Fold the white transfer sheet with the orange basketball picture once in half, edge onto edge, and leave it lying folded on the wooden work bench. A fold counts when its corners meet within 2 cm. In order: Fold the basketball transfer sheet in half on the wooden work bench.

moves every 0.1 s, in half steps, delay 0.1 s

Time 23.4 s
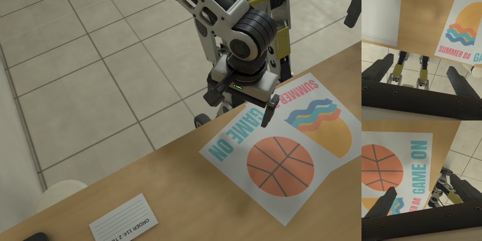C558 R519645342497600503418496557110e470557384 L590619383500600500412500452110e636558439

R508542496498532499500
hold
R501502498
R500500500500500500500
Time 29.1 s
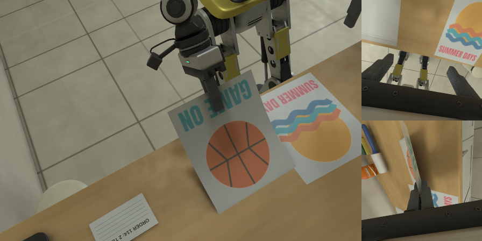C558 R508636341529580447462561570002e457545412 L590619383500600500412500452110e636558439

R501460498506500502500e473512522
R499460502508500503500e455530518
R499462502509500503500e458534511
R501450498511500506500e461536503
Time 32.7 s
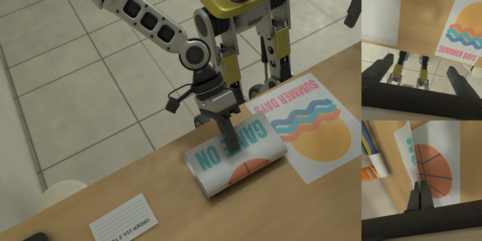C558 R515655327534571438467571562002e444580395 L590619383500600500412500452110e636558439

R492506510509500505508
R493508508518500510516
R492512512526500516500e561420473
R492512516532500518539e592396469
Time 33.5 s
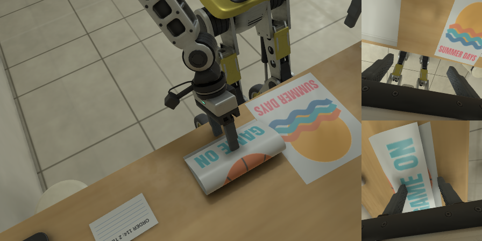C558 R511658333520590461457544579066e464556389 L590619383500600500412500452110e636558439

R491510520536500517500
R495506513536498519478
R499506502536500519500
R506506489536500519462
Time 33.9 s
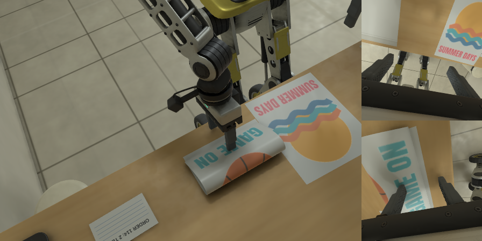C558 R510660337508599485453517587058e466560384 L590619383500600500412500452110e636558439

R510506482529500514500
R514508479519500511493
R510508482511500506500
R507506487
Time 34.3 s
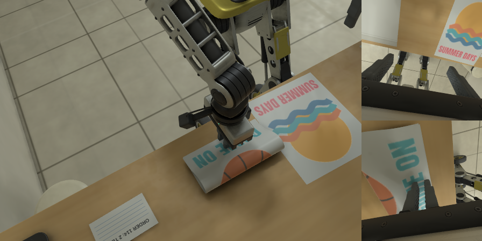C558 R511661334497600506453493588013e476565376 L590619383500600500412500452110e636558439

R503502492
hold
R501500498
hold
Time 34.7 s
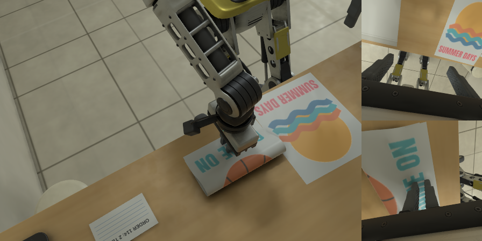C558 R512662332496600508453491588013e478566374 L590619383500600500412500452110e636558439

hold
R496502505
R493502513
R493506513498500499500
R495512507494500498500
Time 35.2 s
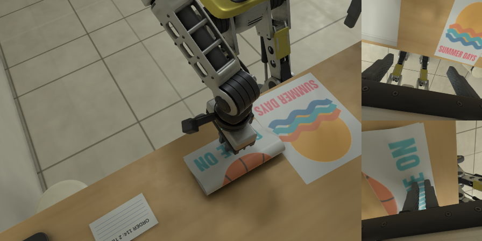C558 R512663333496600508453491588013e477566375 L590619383500600500412500452110e636558439

R499514502487500493500
R500512500481500489509
R501508498479500488500
R501508496481500489526
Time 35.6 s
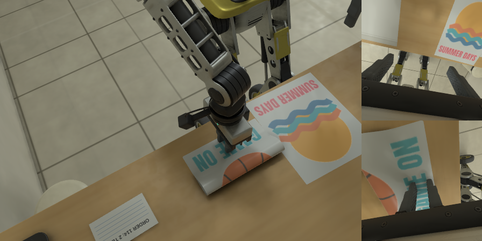C558 R512664334502600496453504588022e473565377 L590619383500600500412500452110e636558439

R506508489486500491500
R507512486499500497526
R513512475504500501500
R511516476509502505516
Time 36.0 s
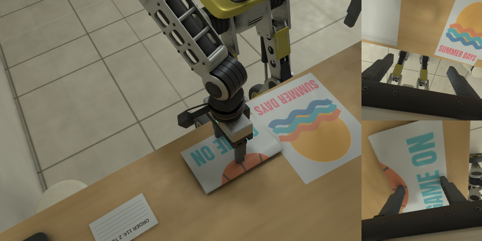C558 R513663331505599490453511587073e471564378 L590619383500600500412500452110e636558439

R512514472505500504500
R508512477504500501500
R506514483506500502500
R504514489507500505500
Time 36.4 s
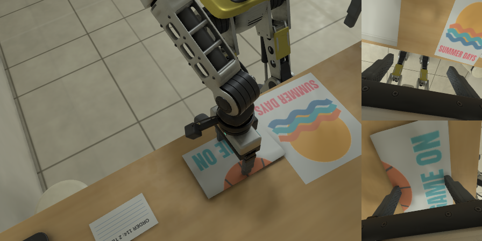C558 R515664327502600496453505588089e477567374 L590619383500600500412500452110e636558439

R502514494505500504500
R501512496502500501500
hold
hold
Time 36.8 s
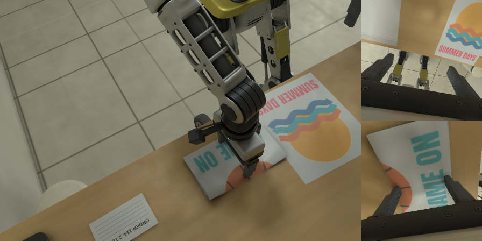C558 R516664326500600500453500588089e480568372 L590619383500600500412500452110e636558439

hold
R492488497500498500500
R482464491500496500500
R461458478500496500500
R442472467
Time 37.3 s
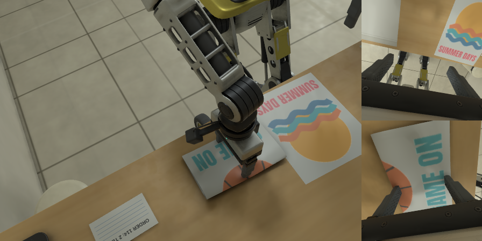C558 R514661325500600500451500587089e477567374 L590619383500600500412500452110e636558439

R439498464
R447518469
R466532482
R486536491
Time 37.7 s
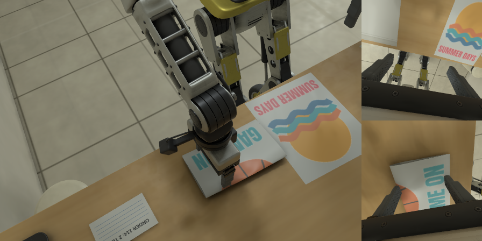C558 R502659318500600500451500587089e472570374 L590619383500600500412500452110e636558439

R499530497
R501518498
R499512502
R501508503
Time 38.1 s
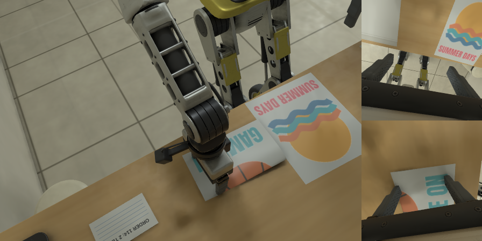C558 R500664317500600500451500587089e473573373 L590619383500600500412500452110e636558439

R505484504
R516460510
R543454523
R566468540
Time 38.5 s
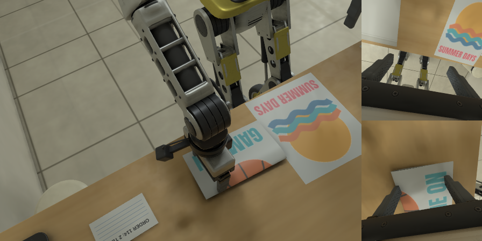C558 R502660318500600500451500587089e473571374 L590619383500600500412500452110e636558439

R585484549
R591498553e537478498
R590510553e533494490
R579520547e527512484
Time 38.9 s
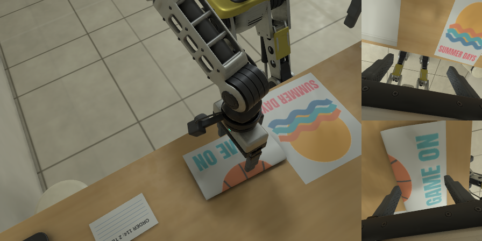C558 R516656326499600500451500587089e479565375 L590619383500600500412500452110e636558439

R553534529e520520484
R526542516
R509534505
R502522501
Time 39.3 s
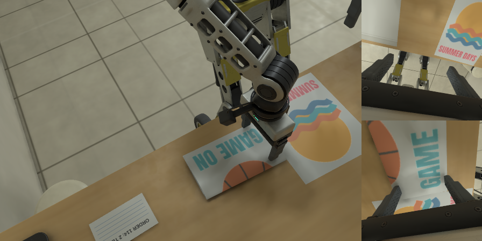C558 R531663334499600500451500587089e484568371 L590619383500600500412500452110e636558439

hold
hold
hold
hold
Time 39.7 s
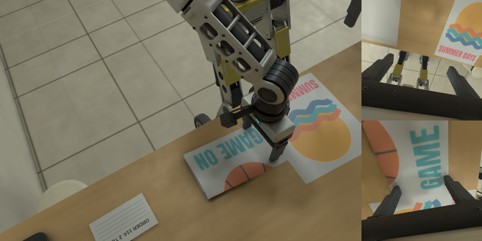C558 R531664334500600500451500587089e485568371 L590619383500600500412500452110e636558439

R497492501
R493470502
R487434500497500497500
R482410504493500495500
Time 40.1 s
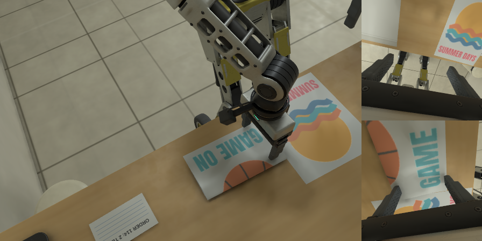C558 R530660334500600500451500587089e483567372 L590619383500600500412500452110e636558439

R473400510487500493500
R468402514486500493500
R467416516486500491500
R473436516489500494500
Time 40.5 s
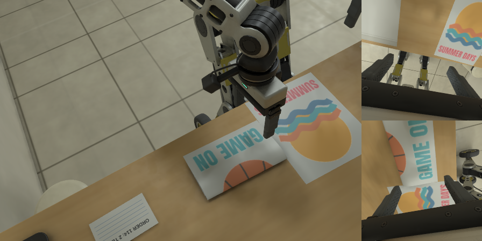C558 R524639337506599490451511587089e470559382 L590619383500600500412500452110e636558439

R484466509494500498500
R494490504498500499500
hold
hold
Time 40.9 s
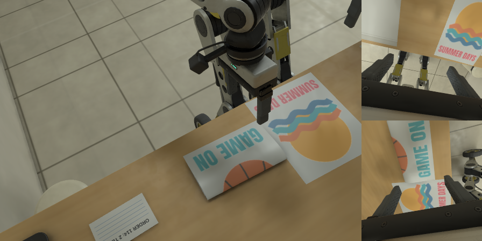C558 R521633339508599486451516586089e462558389 L590619383500600500412500452110e636558439

hold
hold
hold
hold
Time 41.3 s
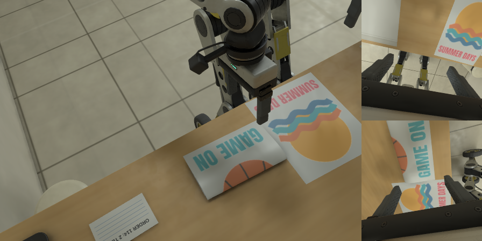C558 R521633339508599486451516586089e462558389 L590619383500600500412500452110e636558439

hold
hold
hold
hold
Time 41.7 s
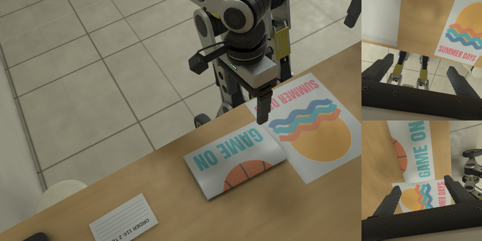C558 R521633339508599486451516586089e463558389 L590619383500600500412500452110e636558439

done
